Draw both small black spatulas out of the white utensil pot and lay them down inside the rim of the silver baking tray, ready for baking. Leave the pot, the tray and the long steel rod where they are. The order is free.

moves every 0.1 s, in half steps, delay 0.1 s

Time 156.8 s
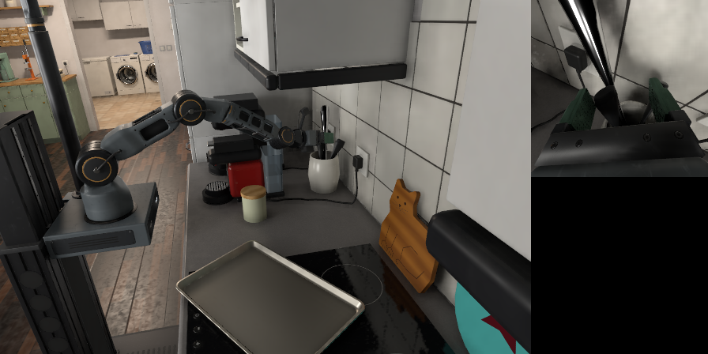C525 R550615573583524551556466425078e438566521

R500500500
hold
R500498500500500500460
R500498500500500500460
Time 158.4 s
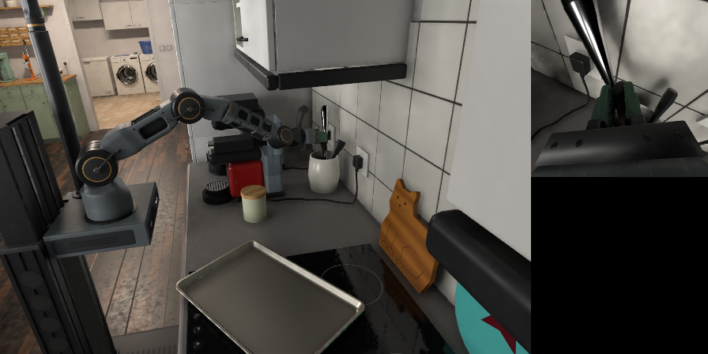C525 R549612573582520553557469424017e437564520

R481460494517492493500
R480456492517492490500
R480452490516494488500
R482448489515494487500
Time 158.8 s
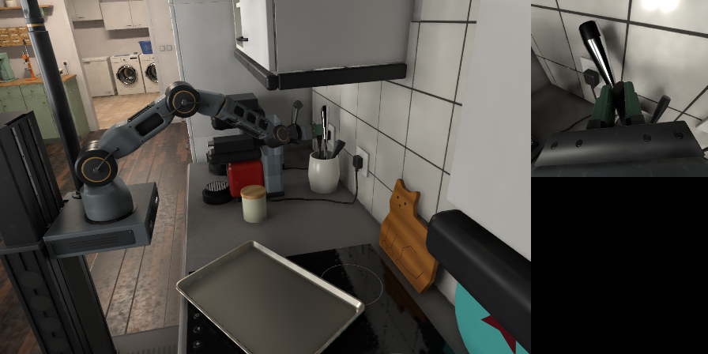C525 R544603571580507559559475423017e435558518

R481444484515494487500
R479442481514494485500
R478442479514494485500
R474442477514494485500
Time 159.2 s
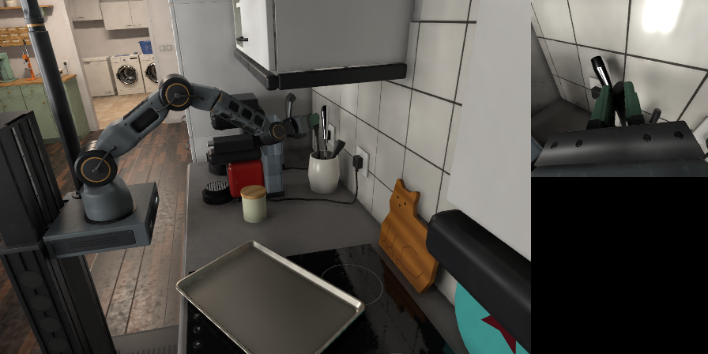C525 R540591568577493563560477423017e432552515

R473444473513496483500
R473448470513498483500
R476456473511498487500
R481464477507500490500
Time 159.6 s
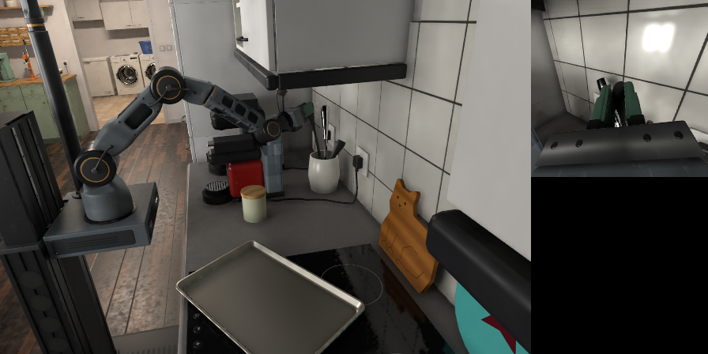C525 R534579562574478563559478423017e428546511

R489478485505500494500
hold
hold
hold
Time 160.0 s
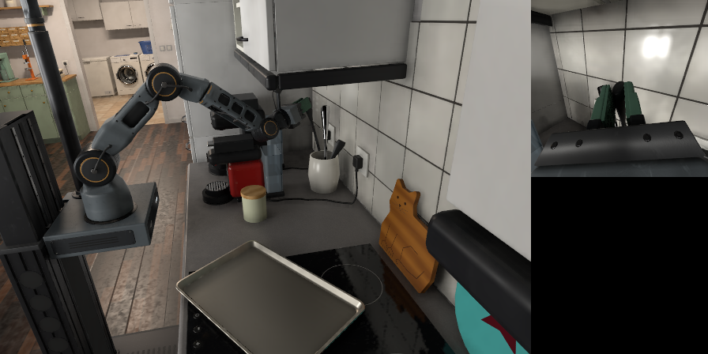C525 R532576559573473563559478422017e426544510

R483496480506500501500
R465492459510498503500
R451490439512498503500
R451494429511500502500
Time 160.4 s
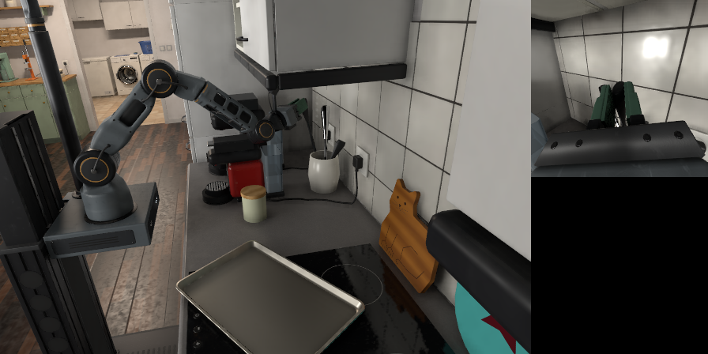C525 R527575554573471562560482422017e424541508

R464498417508504501500
R483502411500506500500
R496518424483502497500
R502536442465494496500
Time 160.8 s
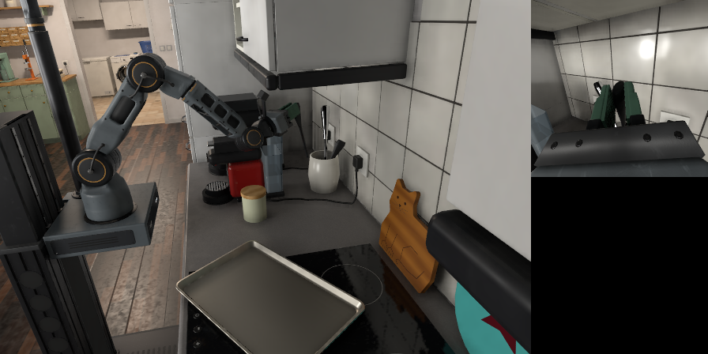C525 R520575536575471559558484420017e418535501

R499548458456488497500
R493554466453484497500
R488558467450480496500
R486562461448480496500
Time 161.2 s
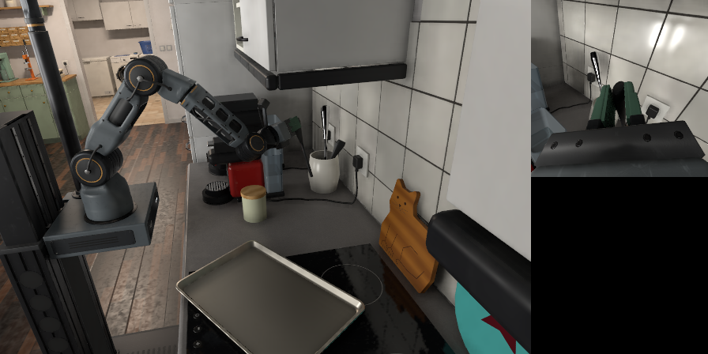C525 R519586527568490573564459435017e420536494

R483566446446482497500
R481568432446482497500
R481566422444482498500
R478564415443480497500
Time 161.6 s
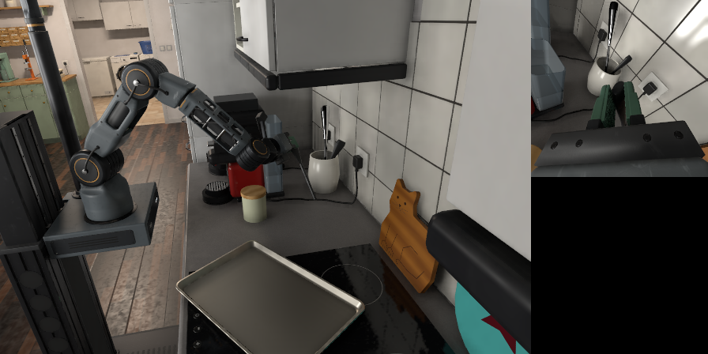C525 R516600515557520580570437466017e421538487

R472564407443480497500
R469564399444482498500
R466564391447482502500
R462560387448482503500
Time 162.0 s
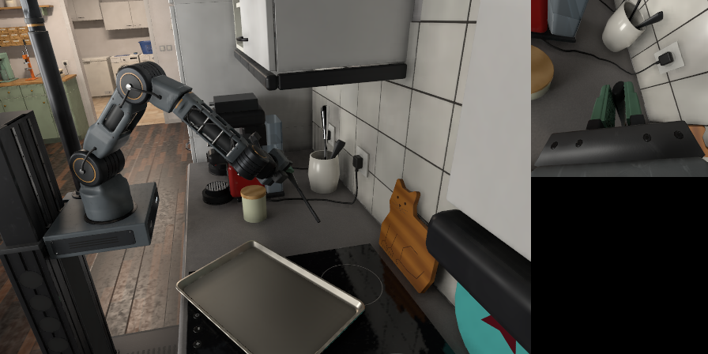C525 R509614494547551572571429504017e420539480

R458554385452482505500
R456544389457484509500
R453540391460486509500
R454538395463486510500
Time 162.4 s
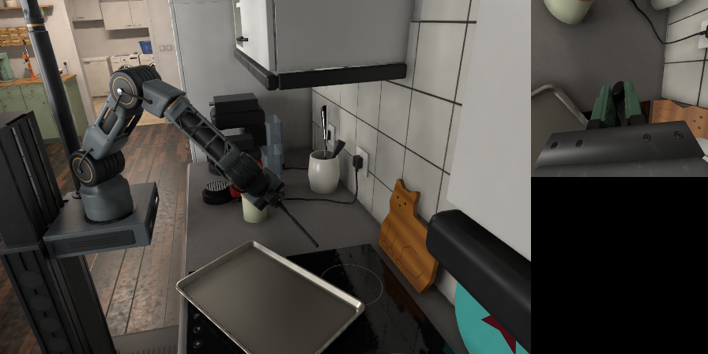C525 R500625469536575556571440536017e419540473

R452534399465486510500
R450534400467486512500
R452538406469488512500
R458546419473488510500
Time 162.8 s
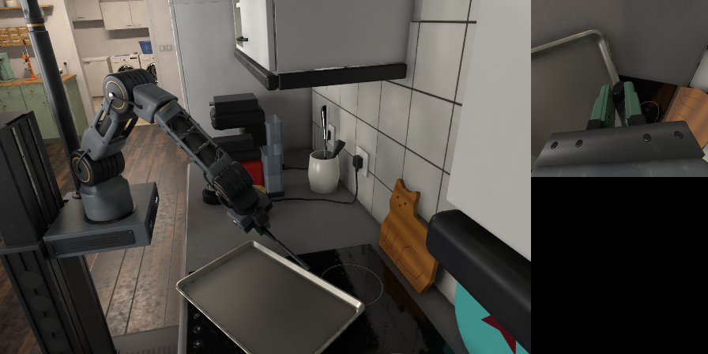C525 R489633447524589538570457557017e417541467

R476558453485492506500
R493568483
R500564500498500501500
R500550503
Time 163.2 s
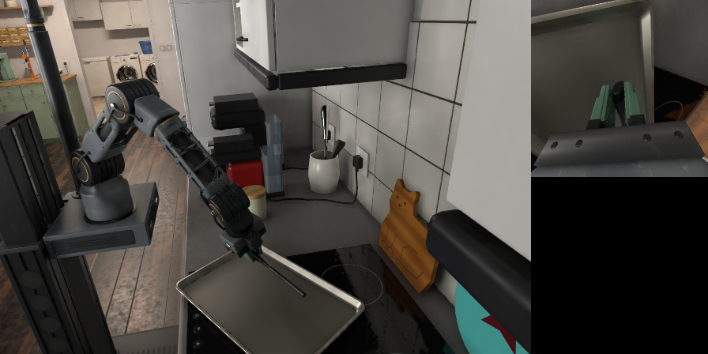C525 R485646438519593530569465563017e419546461

R498534504
R500526503500500500519
hold
hold
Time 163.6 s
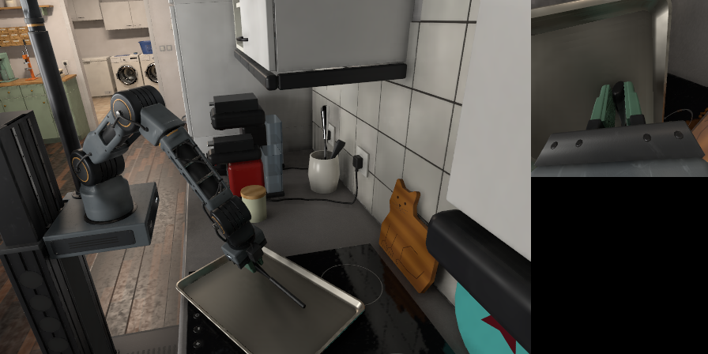C525 R485653438518594530569466564017e422551460

R500498500
hold
hold
hold
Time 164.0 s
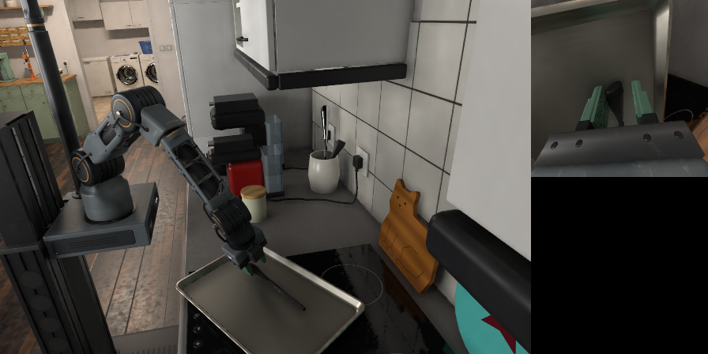C525 R485653438519594530569466564036e422551460

hold
R498478494500500500504
R496456488
R497440492502502499500
R505438504503506498524
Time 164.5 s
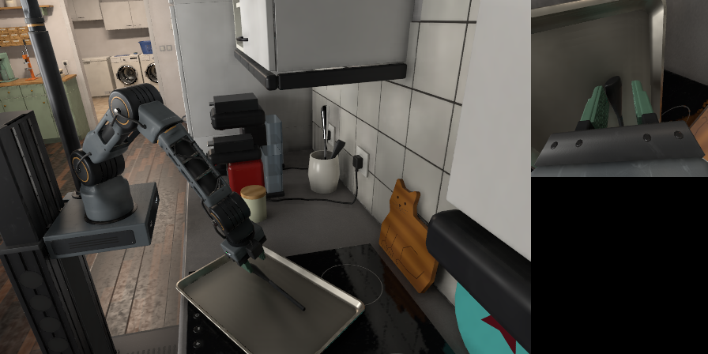C525 R484648437519594530569466564036e421549460

R530450528510516493500
R554464554516526488500
R571470570521530485500
R574470575524528485500
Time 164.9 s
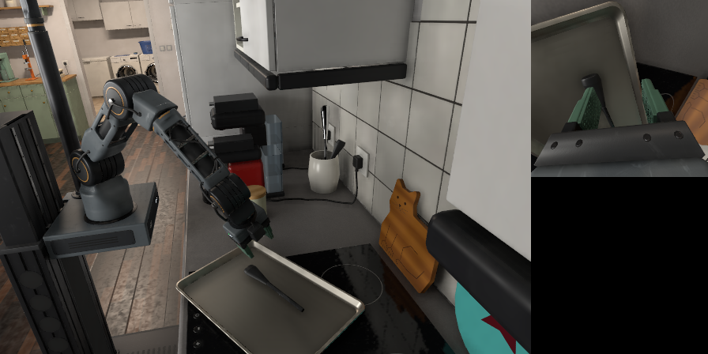C525 R490637442527590534574458553060e418544464

R572470576525528484500
R573468580528530484500
R574464585532532486500
R572462586535534487500
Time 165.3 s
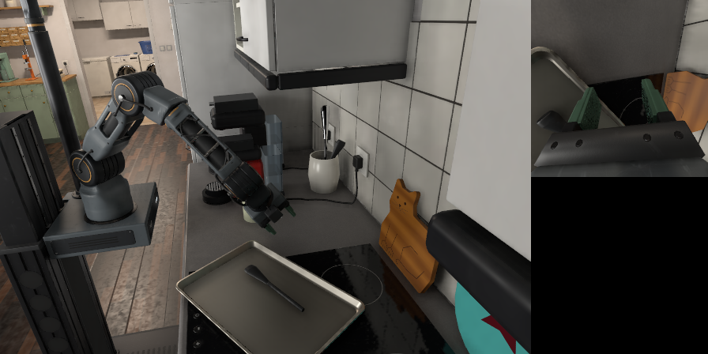C525 R506631459545579542577442527060e421543470

R570458590539536489500
R568452594541536492500
R566448598547538493500
R561448597551540495500
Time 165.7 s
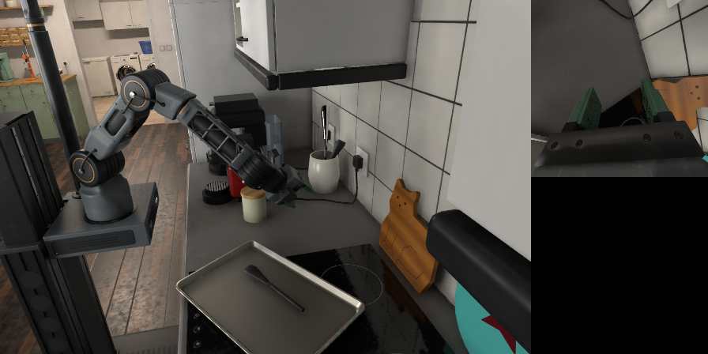C525 R521622478562563547575434490060e424543477

R552452588552540500500
R544452584554540503500
R536456577554536506500
R528458573555534507500
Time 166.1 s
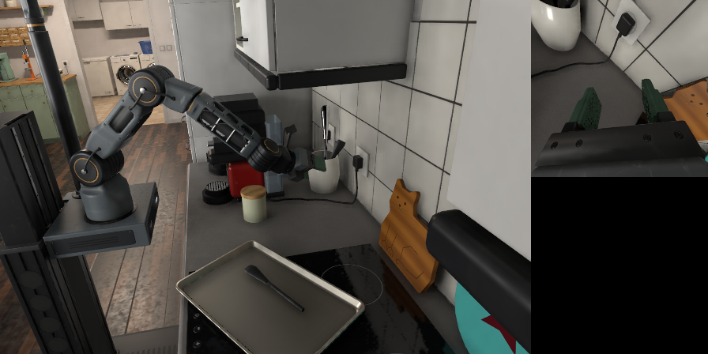C525 R533611498576544547565447446060e425542486

R524462567553532508500
R521466566553530511500
R515472568553528511500
R508480573551528512500
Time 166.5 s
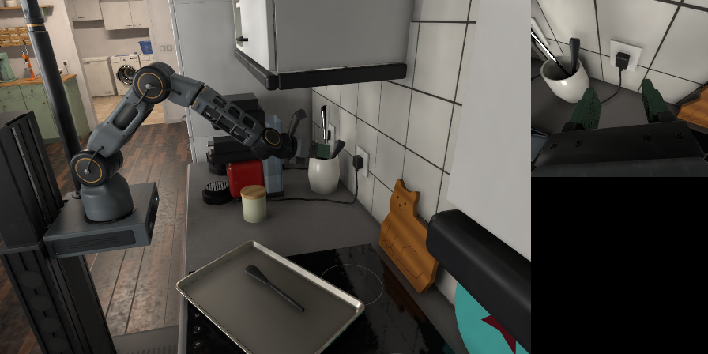C525 R539603513585532543550479416060e425541494

R501490583546524516500
R501498593540520518500
R514512591527514513500
R528522583514506505500
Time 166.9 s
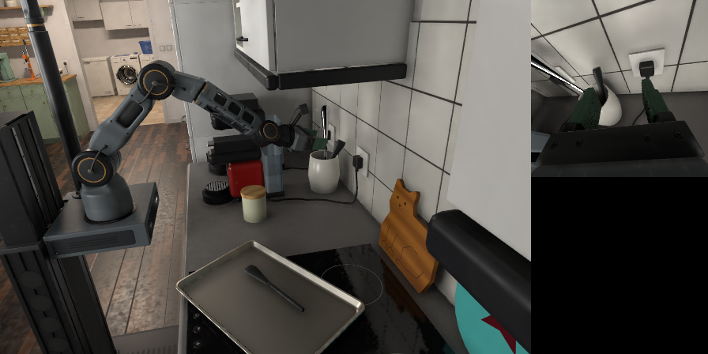C525 R540600531589527537534516407060e425541503

R538528573
R539528563496498498500
R532528551491496494500
R524524537488494494500
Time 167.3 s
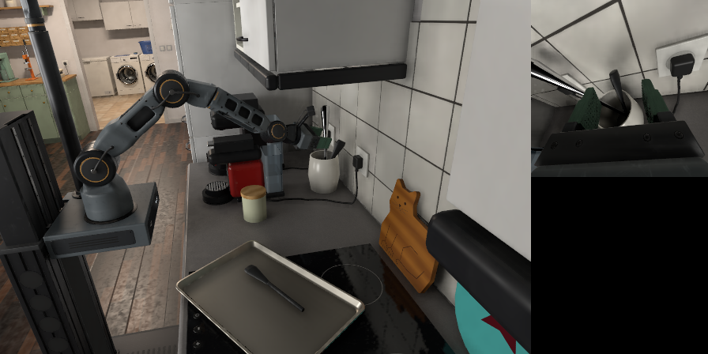C525 R547605547589527536531521407060e431550511

R513514518
R504504505
hold
hold
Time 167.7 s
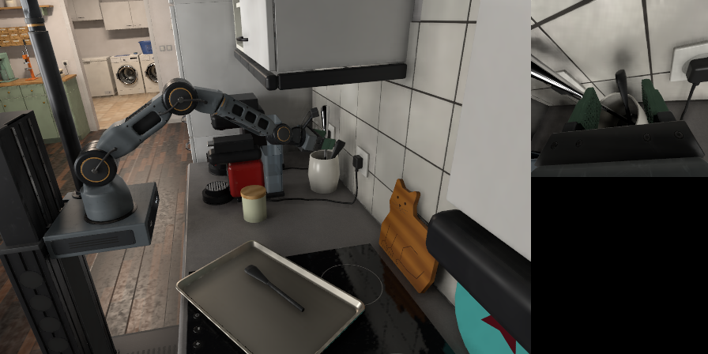C525 R551609553589527537534516407060e434555514

R519506506500500500490
R538514515
R545524521499498498500
R544526520499498498500
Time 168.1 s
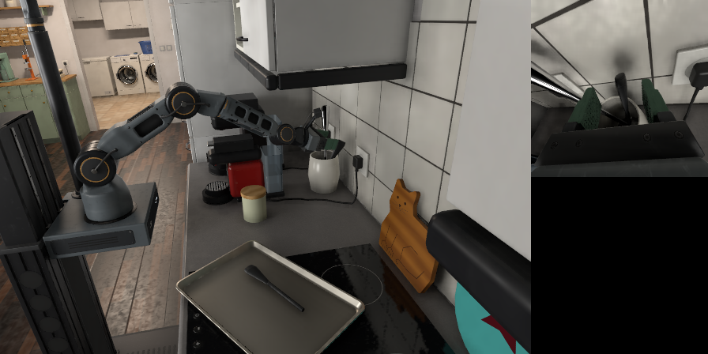C525 R555610554589527537534516407060e437560514

R539526516
R531526512497502500500
R517516507
hold
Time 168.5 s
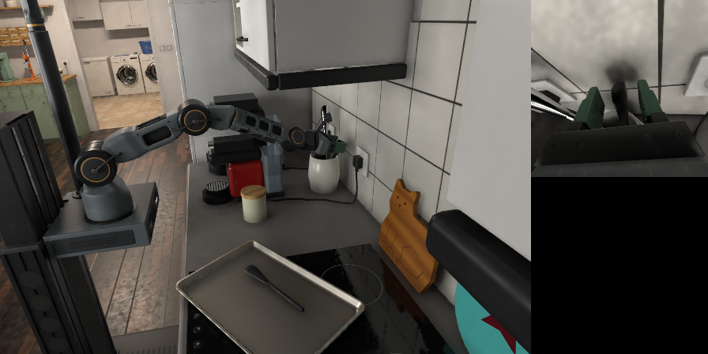C525 R563616558589527537535514407050e442573517

R502498499
R502500499502500499460
R500500500500500500460
R499500498500500500460
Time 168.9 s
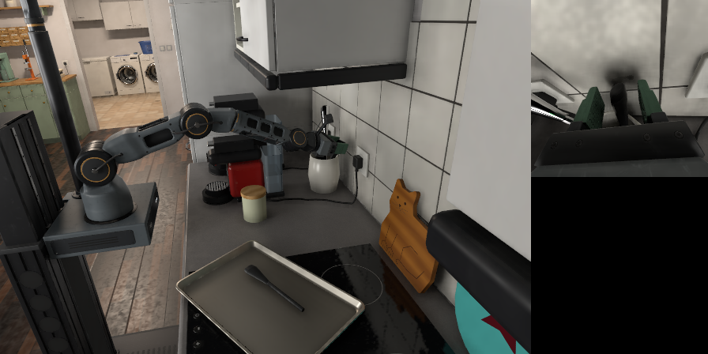C525 R564617558589527537534514407050e443575517

hold
R500500500500500500460
R500500500500500500467
hold
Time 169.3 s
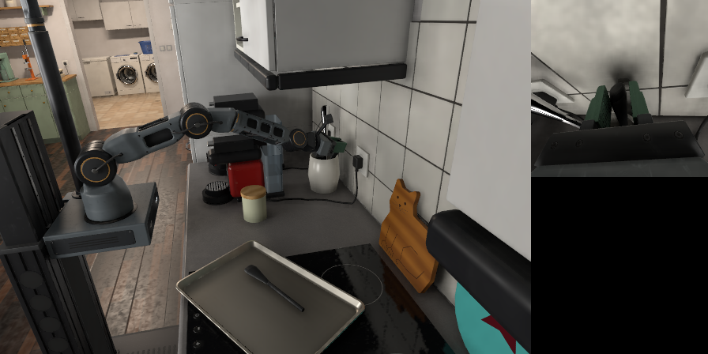C525 R564617558589527537534514407024e442575517

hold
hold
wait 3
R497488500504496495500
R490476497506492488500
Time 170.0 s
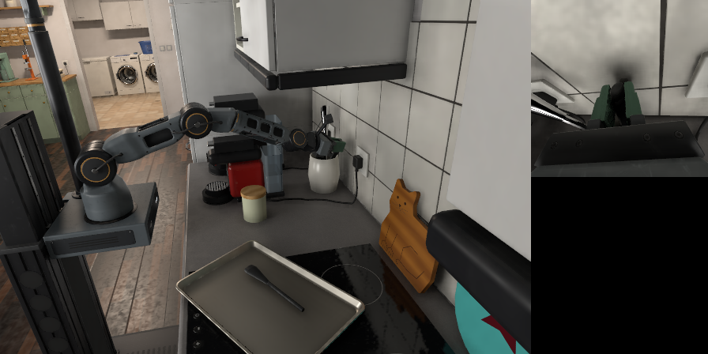C525 R564617558589527537534514407017e442575517

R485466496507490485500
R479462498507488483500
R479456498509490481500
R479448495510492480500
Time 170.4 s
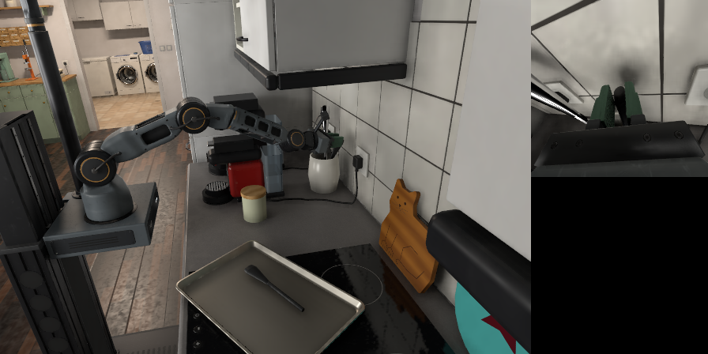C525 R561610558588516544542514410018e441569515

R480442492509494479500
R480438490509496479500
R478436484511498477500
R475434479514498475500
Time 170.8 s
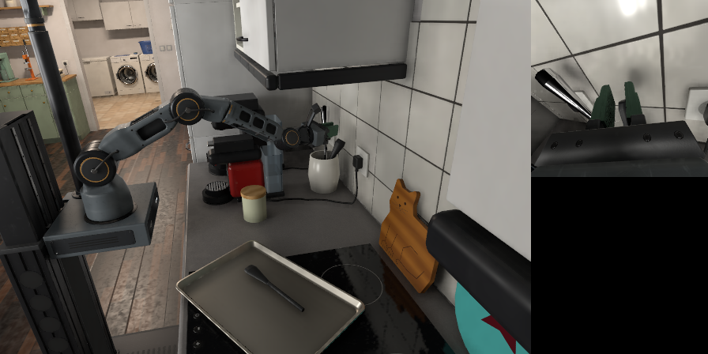C525 R556598556587499549548514413018e438562513

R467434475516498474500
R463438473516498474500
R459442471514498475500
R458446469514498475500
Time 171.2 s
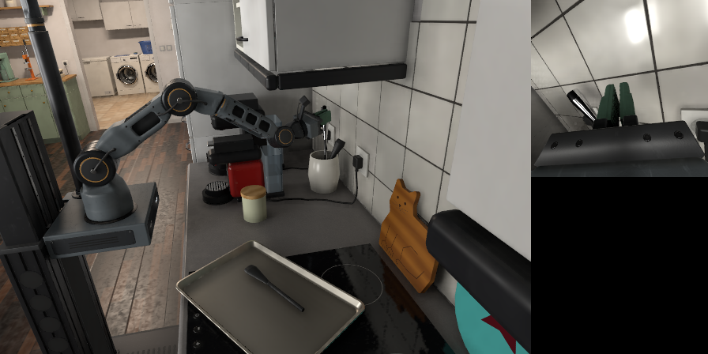C525 R549584551585477548552513416002e434554510

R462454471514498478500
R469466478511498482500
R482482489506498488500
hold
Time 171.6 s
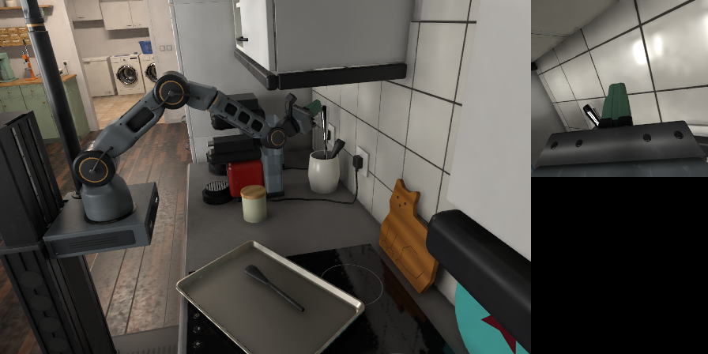C525 R541574545579460546555512417000e431549508

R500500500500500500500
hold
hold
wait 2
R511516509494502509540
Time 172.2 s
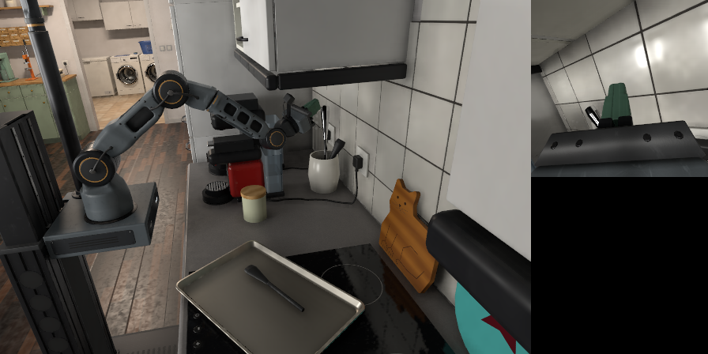C525 R540573545578458546555512418000e431549507

R526536518490504520540
R533558525485506531540
R534572530481506536540
R531580529478506538540
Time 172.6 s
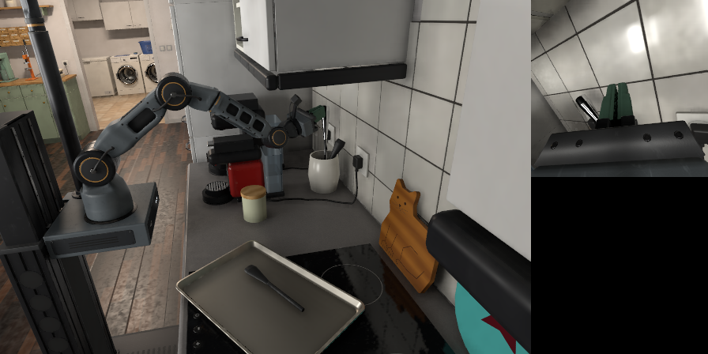C525 R545583549585475547551514415007e432550509

R527586527478508541540
R520588525476508542540
R514584522475508540500
R506570515479508532500
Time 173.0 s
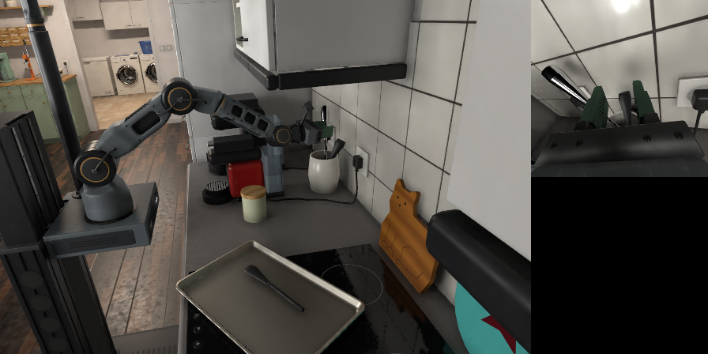C525 R551601554590509543542513410043e434555513

R500550510485506523500
R500524503492502513500
R500508500
R500502500
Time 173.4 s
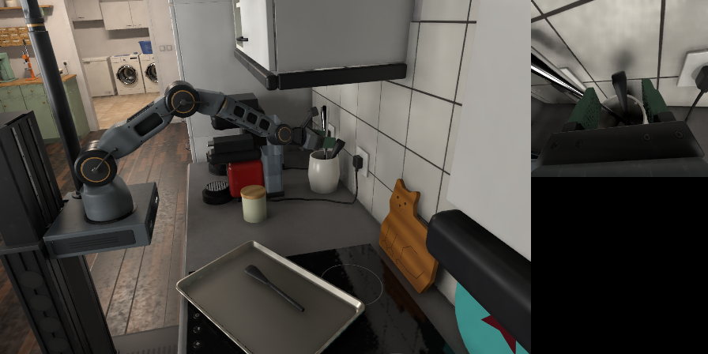C525 R551610556588526539538510408060e435557515

hold
hold
hold
R511504509501498502494
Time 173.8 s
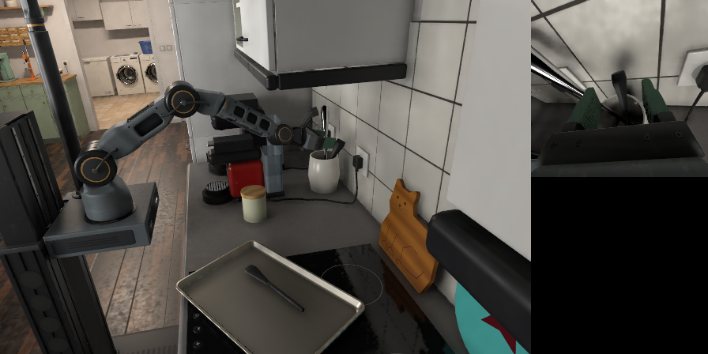C525 R551610556588526539538510408060e435558515

R524508520501494502500
R530516525502492503500
R532520524502492503504
R531522519
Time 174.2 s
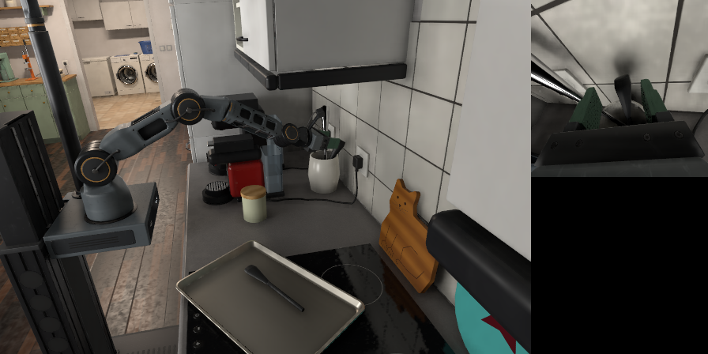C525 R556612560586527543541512410054e438564516

R533524515501498502500
R530522510
R525516504498500501500
R514508499
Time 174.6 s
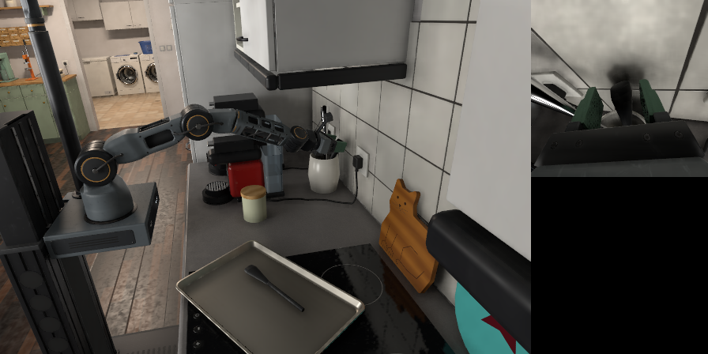C525 R563617563585528544543513410054e443576517

hold
R500500500
R500500500500500500460
R500500500500500500460
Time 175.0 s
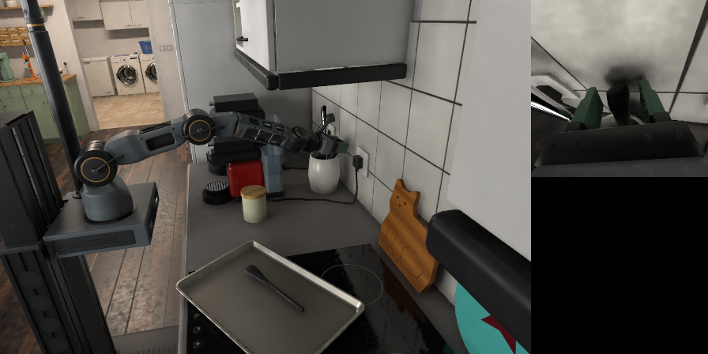C525 R564618563585529544543512410054e444580518

R500500500500500500460
hold
R500500500500500500460
R500500500500500500465
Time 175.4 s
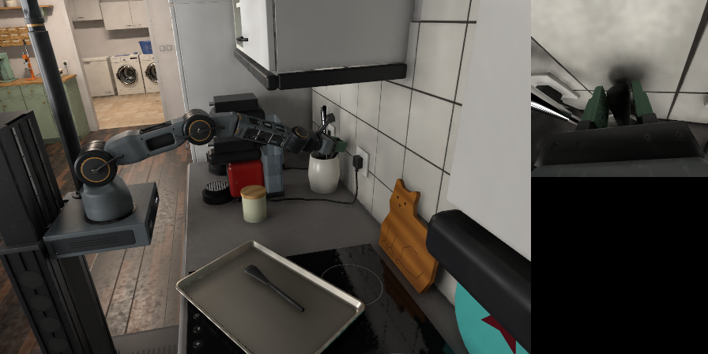C525 R564618563585529544543512410031e444580518

hold
hold
hold
hold
R496490501502496496500
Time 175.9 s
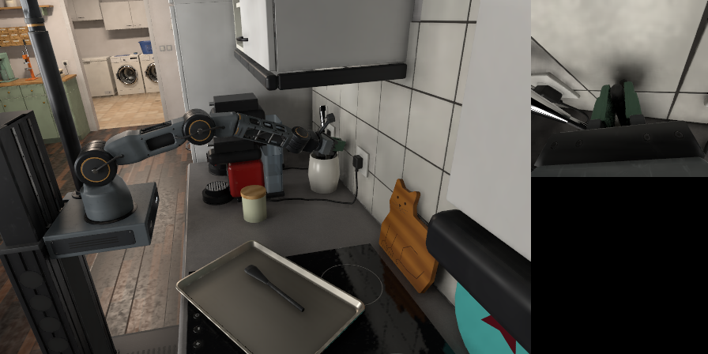C525 R564618563585529544543512410017e444580518

R492480503505490494500
R488470501507486490500
R486466498509486489500
R484458495511490485500
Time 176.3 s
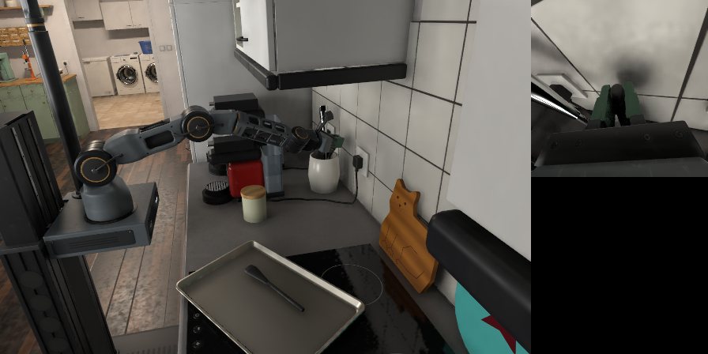C525 R562614564583522551550513414017e443577516

R481452491514492482500
R482448486514496482500
R485446479514500482500
R483444473515502479500
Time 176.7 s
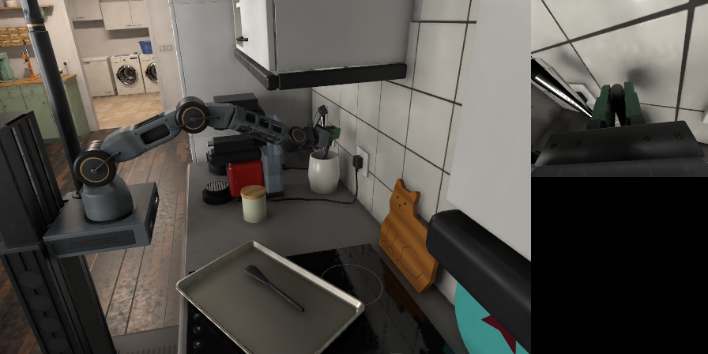C525 R559603561582506556555515418017e441570514

R480444470515504479500
R475444469515504477500
R470442470515504477500
R468444469515504477500
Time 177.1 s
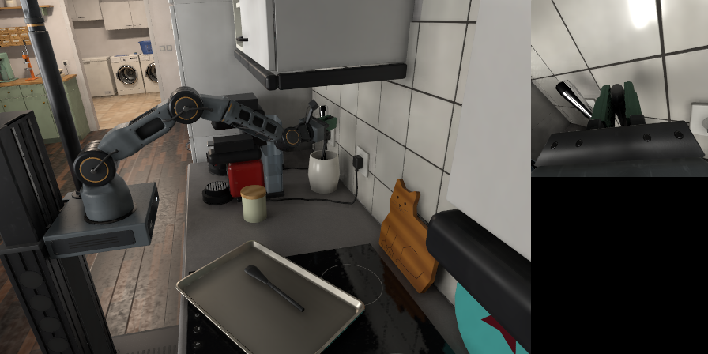C525 R554591555583487554555514418017e438561511

R465444469515504477500
R463448470512502476500
R463450473512502476500
R465458479510502480500
